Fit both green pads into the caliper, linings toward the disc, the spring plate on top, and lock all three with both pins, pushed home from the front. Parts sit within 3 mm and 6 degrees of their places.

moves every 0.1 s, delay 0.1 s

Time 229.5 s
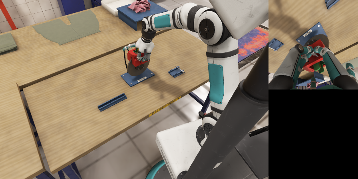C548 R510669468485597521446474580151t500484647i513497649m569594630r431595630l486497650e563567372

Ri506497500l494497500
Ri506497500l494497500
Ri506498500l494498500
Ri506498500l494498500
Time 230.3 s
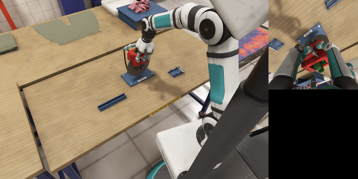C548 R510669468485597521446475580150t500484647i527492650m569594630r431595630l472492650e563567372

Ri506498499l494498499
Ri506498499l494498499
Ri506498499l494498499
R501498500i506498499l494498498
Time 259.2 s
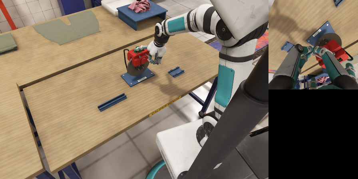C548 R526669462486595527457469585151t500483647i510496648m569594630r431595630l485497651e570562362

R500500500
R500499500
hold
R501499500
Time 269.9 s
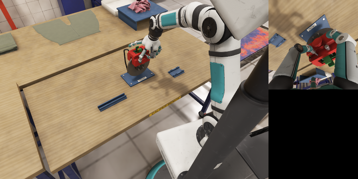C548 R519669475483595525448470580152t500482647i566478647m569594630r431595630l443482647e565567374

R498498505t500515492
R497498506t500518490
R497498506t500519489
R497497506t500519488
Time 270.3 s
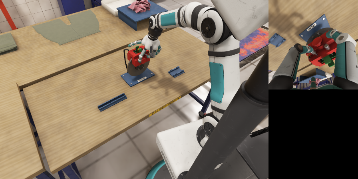C548 R518669476483596524448471580150t500485645i566478647m569594630r431595630l443482647e565568375

R497497507t500518489
R496496507
R496496507t500515490
R496496507t500512492
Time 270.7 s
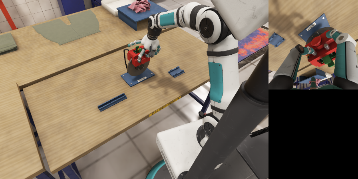C548 R517670477484596524448471580147t500489644i566478647m569594630r431595630l443482647e564569376

R497496507t500510493
R497496507t500508494
R497496506t500506495
R496497506t500506495
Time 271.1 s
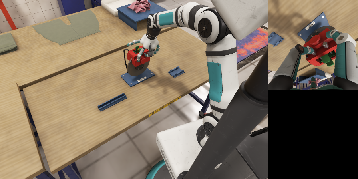C548 R516669479483596524448471580148t500487645i566478647m569594630r431595630l443482647e563569378

R496497507t500509494
Rt500513492
R497498506t500518490
Rt500519489
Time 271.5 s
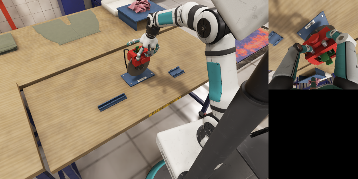C548 R516669480484596524448471580152t500482646i566478647m569594630r431595630l443482647e563570379

R497498505501500501500
Rt500519489
R497498506t500519489
Rt500519489
R497498505
R498498504t500519489
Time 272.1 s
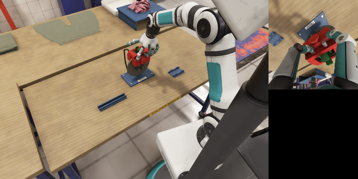C548 R516669480484596523448471580151t500483646i566478647m569594630r431595630l443482647e563570379

R499498502t500519489
R500498500t500519489
R501498499t500519488
R501497498t500518489
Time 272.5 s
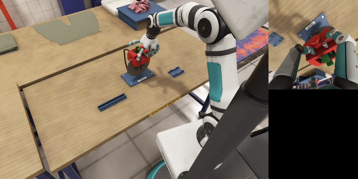C548 R516670479483596524448471580148t500488644i566478647m569594630r431595630l443482647e563570378

R502496497501501501500t500515490
R502495497501502501500t500511492
R502496497501502500500t500504495
R502498496501503500500t500496500
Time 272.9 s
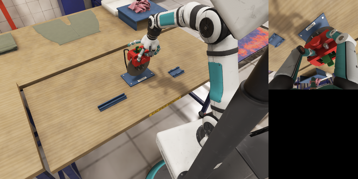C548 R517669477483595525449470581142t500497638i566478647m569594630r431595630l443482647e564569376

R503499495500503500500t500486506
R503499496500502500500t500487508
R502498497t500493506
hold
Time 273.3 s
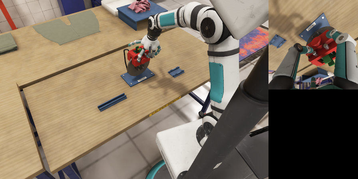C548 R518669476484595526452470582150t500485644i566478647m569594630r431595630l443482647e565568375

hold
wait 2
Rt500490500i486505500l511503500
Ri492503502l505501503
Rt500493500i494502503l505501502
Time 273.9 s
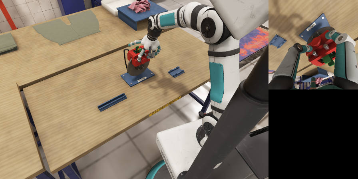C548 R518669476484595526452470582154t500479646i559481647m569594630r431595630l448483647e565568374

Ri495502503l505502502
Ri493502502l507502502
Ri491503501l507502501
Ri490503501l508503501
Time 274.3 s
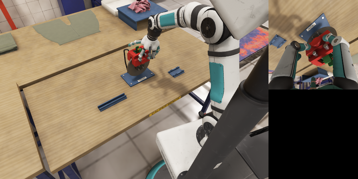C548 R518669476484595526452470582156t500475646i553483650m569594630r431595630l453485650e565568374

Ri490503500l509503500
Ri490503500l510503500
Rt500499500i490503499l510503499
Ri490503499l510503498
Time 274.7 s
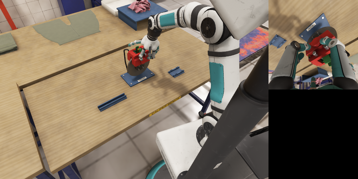C548 R518669476484595526452470582156t500475646i541487651m569594630r431595630l464488651e565568374

Ri490503499l510503498
Ri491503499l510503498
Ri491503499l509503498
R501499500i491503498l508503498
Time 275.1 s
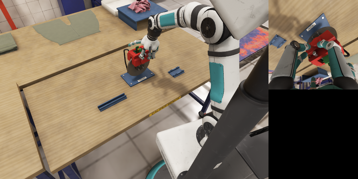C548 R518669476484595526452470582157t500474646i530490649m569594630r431595630l476492648e565568374

R501499501i491503498
Ri492503498
R501499500
R501499500i497501499
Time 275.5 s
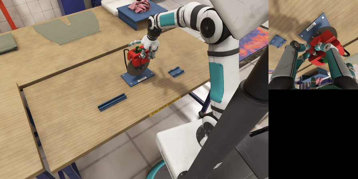C548 R518669476484595526452470582157t500474646i520494647m569594630r431595630l482494647e565568375

hold
R500499500
R500498501
hold
R501499500
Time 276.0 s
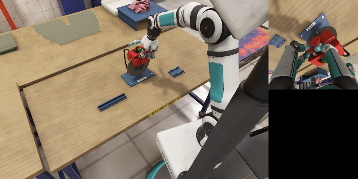C548 R517669477484595526452470582157t500474646i518494647m569594630r431595630l482494647e564568375

hold
R500499500
hold
R501499501
hold
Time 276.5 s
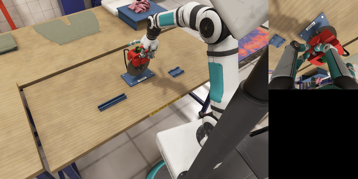C548 R517669477484595526452470582157t500474646i518494647m569594630r431595630l482494647e564568375

hold
R501499500
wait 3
Ri496501500l504501500
hold
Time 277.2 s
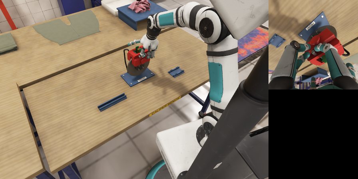C548 R517669478484595526452470582157t500474646i518494647m569594630r431595630l482494647e564568376

Ri496501500
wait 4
Ri499501499
hold
Ri498501499
hold
R501499500
hold
hold
hold
R501499500i499501500
hold
R501500501
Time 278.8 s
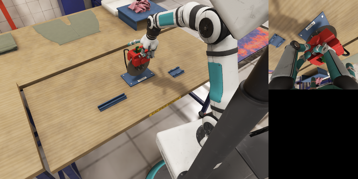C548 R517669478484595526452470582157t500474646i513495647m569594630r431595630l486495647e564568376

hold
Ri499502499
R501499500
R500499500i498501498
hold
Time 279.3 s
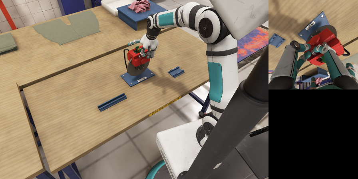C548 R517669478484595526452470582157t500474646i514496647m569594630r431595630l486495647e564569376

Ri497500498
Ri498499499l502501500
Rl502502500
Ri498498500l503502499
hold
Ri498498501l504502498
R502499499
hold
R502499498
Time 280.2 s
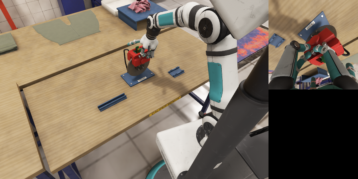C548 R516669478484595526452470582157t500474646i514494648m569594630r431595630l487497647e564569376

hold
R502499498
hold
R502498498
